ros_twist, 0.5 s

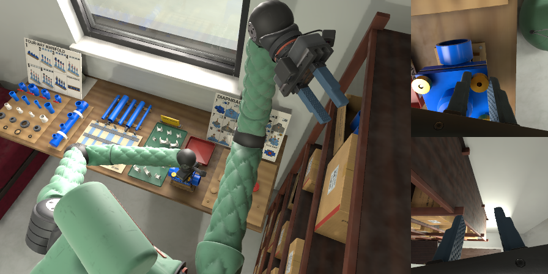R 423 -305 1091, -63 -76 -13, 4 -19 98, 40. L 582 99 122, 0 0 -100, -97 24 0, 23. Base. Camera 46 -250 1482, 49 23 -84, 44 -90 1

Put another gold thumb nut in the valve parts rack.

right_twist: {linear: {x: 0.000, y: 0.000, z: 0.000}, angular: {x: 0.00, y: 0.00, z: 0.00}}
right_gripper: {position: 0.040}
left_twist: {linear: {x: 0.004, y: -0.011, z: 0.051}, angular: {x: -0.01, y: 0.00, z: -0.12}}
left_gripper: {position: 0.015}
cmd_vel: {linear: {x: 0.000, y: 0.000}, angular: {z: 0.000}}
